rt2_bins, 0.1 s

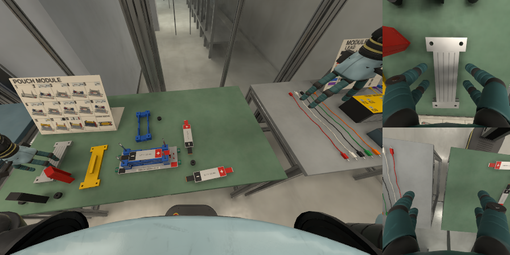R 449 -439 340, 0 0 -100, -25 97 0, 112, tips 19 -66 131, 19 66 131, -19 66 131, -19 -66 131. L 326 674 50, 0 0 -100, -12 99 0, 68, tips 19 42 131, 19 -42 131, -19 -42 131, -19 42 131. Base. Head 0 54. Camera 125 1 622, 58 0 -81, 0 -100 0

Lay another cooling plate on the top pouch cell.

0 128 128 128 128 128 128 0 128 128 128 128 128 128 128 128 128 128 128 128 128 128 123 128 128 128 98 128 128 128 128 128 128 128 128 128 128 128 128 128 128 128 128 128
